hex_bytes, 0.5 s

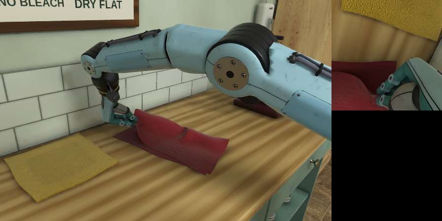R -100 355 738, 65 59 47, -66 75 -3, 0, tips 16 36 126, 23 49 125, 3 47 126, -13 47 122, -27 48 109. Camera 1285, 1 39 92, 100 -3 0

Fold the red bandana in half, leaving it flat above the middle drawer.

8258557CF800800800FFF800800800800800800800800800800800800800800800
